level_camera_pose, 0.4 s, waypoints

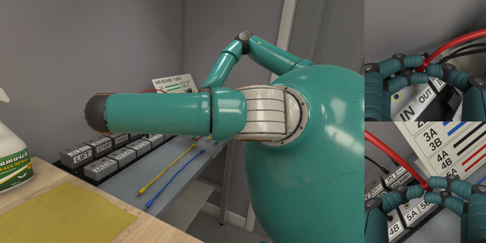R -24 288 951, -53 50 69, 85 29 44, 1, tips 0 -10 130, 12 12 132, -12 5 129. L -245 300 943, -3 44 89, 87 -43 25, 0, tips 0 9 129, 12 -11 131, -12 -1 126. Base. Camera 1262, 1 33 94, 100 -3 0
R494572488447550569585529544001t500500500i500500500m500500500 L439575486497544589587457525000t500500500i500500500m500500500 B500500500

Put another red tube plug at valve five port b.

R494572488447550569585529544000t500512491i500482487m500503503 L439575487496544590587457525000t500491493i500515491 B501500500
